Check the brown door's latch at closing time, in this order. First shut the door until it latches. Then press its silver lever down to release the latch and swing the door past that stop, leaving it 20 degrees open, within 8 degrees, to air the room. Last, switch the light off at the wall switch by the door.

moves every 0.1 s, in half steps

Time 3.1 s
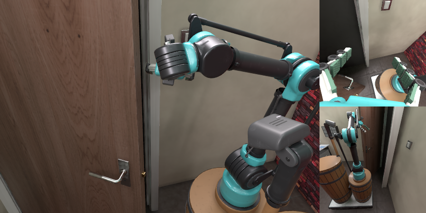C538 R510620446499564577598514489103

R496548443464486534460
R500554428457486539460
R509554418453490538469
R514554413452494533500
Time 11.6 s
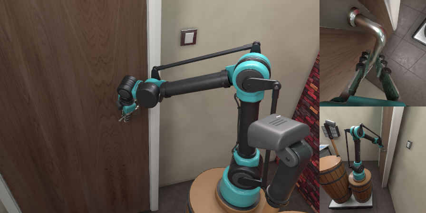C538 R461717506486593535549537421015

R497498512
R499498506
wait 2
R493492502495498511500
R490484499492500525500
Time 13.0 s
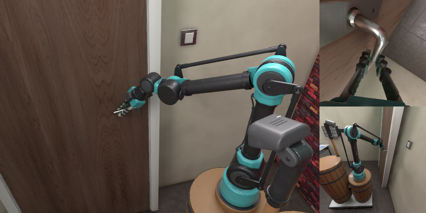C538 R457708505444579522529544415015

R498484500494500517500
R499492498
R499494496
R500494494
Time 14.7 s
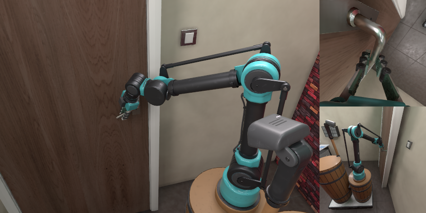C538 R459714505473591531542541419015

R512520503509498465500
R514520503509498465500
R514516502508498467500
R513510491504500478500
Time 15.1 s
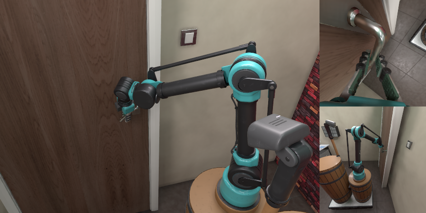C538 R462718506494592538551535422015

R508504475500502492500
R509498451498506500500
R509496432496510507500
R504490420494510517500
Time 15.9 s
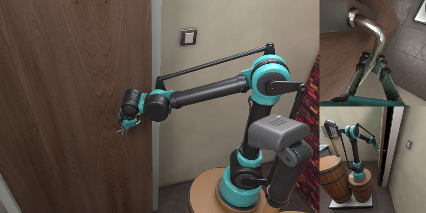C538 R462714478476590536526541413014

R493480422494508531500
R491478421494508531500
R491478421496508530500
R491478423498508531500
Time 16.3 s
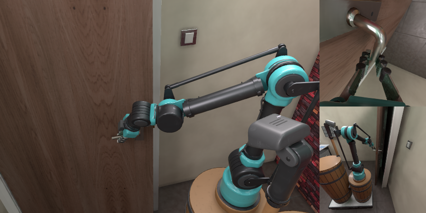C538 R460709461458582538506544411014

R490478427498508531500
R493482440498506522500
R495488455498502514500
R498494477
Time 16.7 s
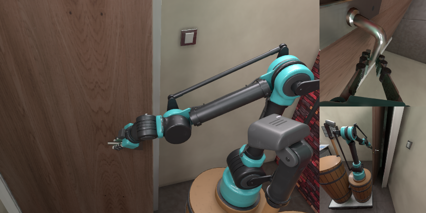C538 R459706450449575541493544411014

hold
hold
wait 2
R500498498500496500530
hold
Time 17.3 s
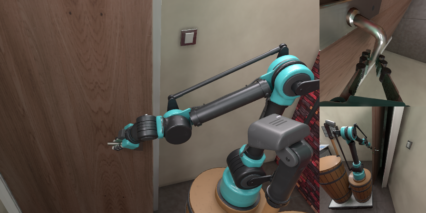C538 R459706449448575541493544411014

hold
hold
hold
hold
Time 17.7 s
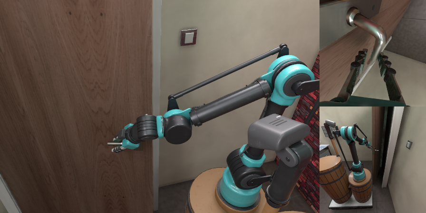C538 R458706449448575540494544410038

hold
hold
hold
hold
R506476491498506500500
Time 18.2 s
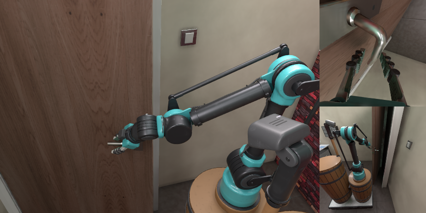C538 R459706449448575540494544410045

R515454481496510501500
R528438470495514503500
R543430461493518502500
R568444462493520502500
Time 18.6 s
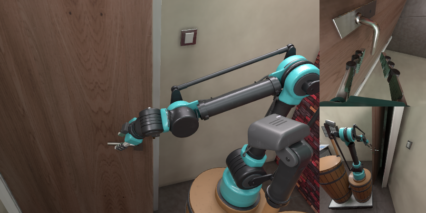C538 R466692442452577543483539410045

R588464469493522504460
R601474483493522504460
R603476500493522502460
R600474519493520502500
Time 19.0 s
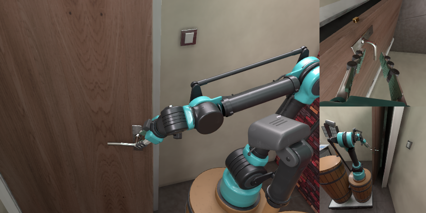C538 R485687439456577546469534411043

R594470536495520505460
R586468553495522505467
R576466565495522503500
R566466575495522503500
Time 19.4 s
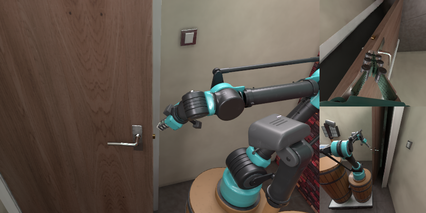C538 R504680449460578548454529416000

R558464581495522505500
R550462587495522505500
R543464591497522505500
R534464593499522506500
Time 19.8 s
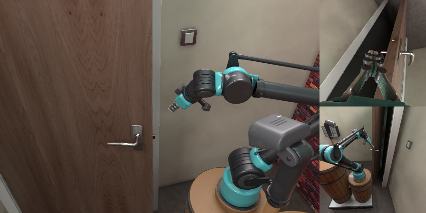C538 R517671471466579550439522424000

R532462595499522506500
R527462596498522508500
R523462597498522508500
R520462598499524506500
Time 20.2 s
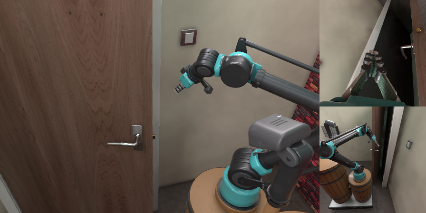C538 R523663492470580553426516434000

R518462600499524506500
R514462600499522506500
R512462600499522506500
R510464599500522508500
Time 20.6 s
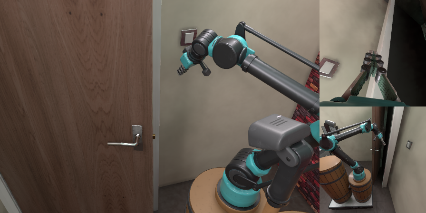C538 R526655514475580555416510447000

R509464601500522508500
R507462601500522506500
R505462600500522506500
R505464602500522508500
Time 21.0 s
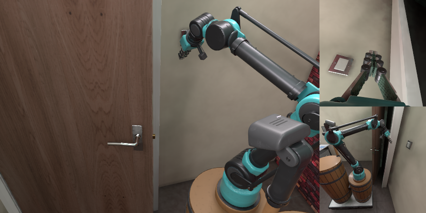C538 R527647536479580557408504461000

R504466598500522506500
R502470581501518504500
R500478558501512504500
R500488531
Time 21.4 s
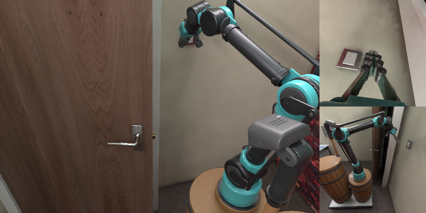C538 R528642552483579558404500472000

hold
R500498500502502500500
R500498498
hold
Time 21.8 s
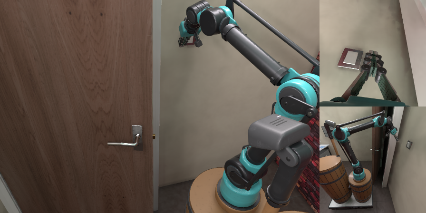C538 R528642552483579559404500472000

hold
hold
hold
R499498498
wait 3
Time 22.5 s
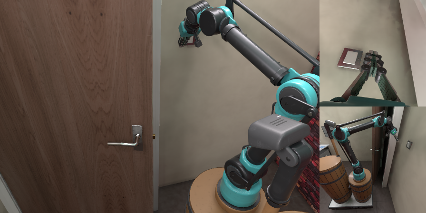C538 R528642552483579559404500472000

R514498510
R529498524
R543498540
R553498551
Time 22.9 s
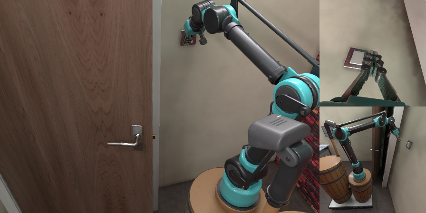C538 R535642559483579559404500472000

R549500558
R538498561
R522498553
R508498543
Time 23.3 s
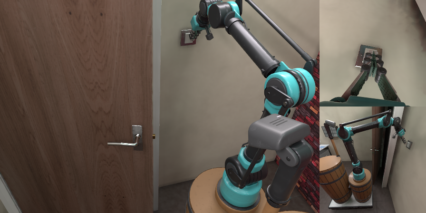C538 R542642571483579559404500472000

R498498531
R494498523
R493496519
R494496517
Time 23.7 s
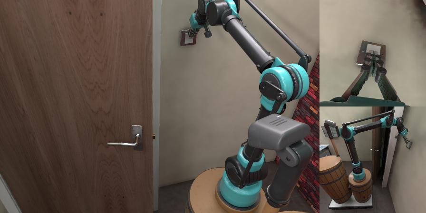C538 R541642577483579559404500472000

R498498510
hold
hold
R504496484502500500540
R512492462502500500540
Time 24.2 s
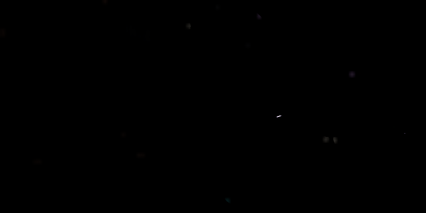C538 R541642576483579559404500472000

R520486431500500500540
R525482411500500500540
R528482406500500500540
R527484410500500500540
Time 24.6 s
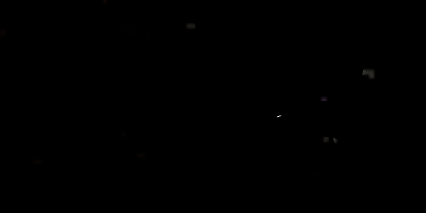C538 R546639559483579559404500472037

R523488425500500500540
R516490446500500500540
R507494473498500500540
R502498490498500500540
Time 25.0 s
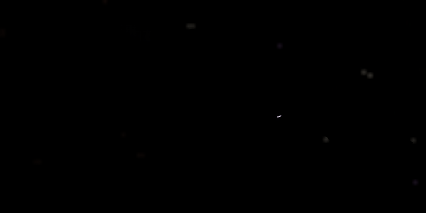C538 R550637547483579559404500472082

R500498498500500500534
R500498500
hold
hold
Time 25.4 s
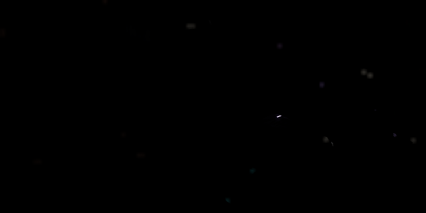C538 R550637547483579559404500472116

hold
hold
hold
hold
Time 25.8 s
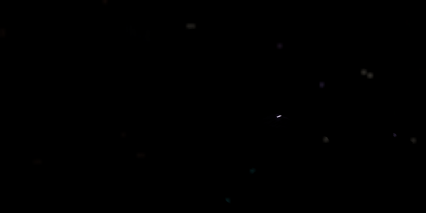C538 R550637547483579559404500472116

hold
hold
hold
hold
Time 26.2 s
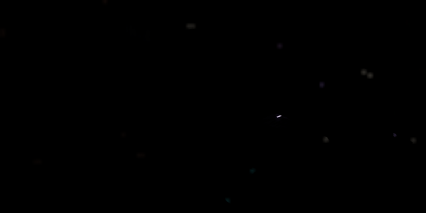C538 R550637547483579559404500472116

done
